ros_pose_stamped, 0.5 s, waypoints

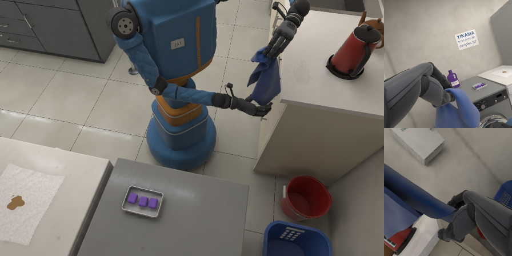R 496 205 943, 9 99 -7, 100 -9 -1, 50, tips 17 13 124, 27 80 125, 6 80 125, -16 81 121. L 448 174 1218, 7 -67 -74, -58 57 -57, 4, tips 17 -32 125, 24 -52 126, 6 -52 126, -13 -48 121. Camera 939 -480 1888, -45 28 -85, 54 84 -1
right_pose: {position: {x: 0.4956, y: 0.2051, z: 0.9426}, orientation: {x: -0.542, y: -0.494, z: -0.500, w: 0.461}}
right_gripper: {position: 0.0503}
right_thumb: {thumb_x: 0.0170, thumb_y: 0.0133, thumb_z: 0.1239}
right_index: {index_x: 0.0265, index_y: 0.0798, index_z: 0.1247}
right_middle: {middle_x: 0.0056, middle_y: 0.0804, middle_z: 0.1247}
right_ring: {ring_x: -0.0156, ring_y: 0.0805, ring_z: 0.1206}
left_pose: {position: {x: 0.4480, y: 0.1744, z: 1.2178}, orientation: {x: 0.300, y: -0.884, z: 0.351, w: 0.077}}
left_gripper: {position: 0.0036}
left_thumb: {thumb_x: 0.0166, thumb_y: -0.0322, thumb_z: 0.1246}
left_index: {index_x: 0.0239, index_y: -0.0524, index_z: 0.1255}
left_middle: {middle_x: 0.0056, middle_y: -0.0521, middle_z: 0.1259}
left_ring: {ring_x: -0.0126, ring_y: -0.0481, ring_z: 0.1214}

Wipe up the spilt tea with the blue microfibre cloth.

right_pose: {position: {x: 0.4955, y: 0.2052, z: 0.9426}, orientation: {x: -0.542, y: -0.494, z: -0.500, w: 0.461}}
right_gripper: {position: 0.0433}
right_thumb: {thumb_x: 0.0170, thumb_y: 0.0183, thumb_z: 0.1239}
right_index: {index_x: 0.0265, index_y: 0.0748, index_z: 0.1247}
right_middle: {middle_x: 0.0056, middle_y: 0.0754, middle_z: 0.1247}
right_ring: {ring_x: -0.0156, ring_y: 0.0755, ring_z: 0.1206}
left_pose: {position: {x: 0.4479, y: 0.1742, z: 1.2180}, orientation: {x: 0.300, y: -0.884, z: 0.351, w: 0.077}}
left_gripper: {position: 0.0000}
left_thumb: {thumb_x: 0.0189, thumb_y: -0.0566, thumb_z: 0.1160}
left_index: {index_x: 0.0229, index_y: -0.0378, index_z: 0.1203}
left_middle: {middle_x: 0.0056, middle_y: -0.0452, middle_z: 0.1219}
left_ring: {ring_x: -0.0131, ring_y: -0.0483, ring_z: 0.1209}
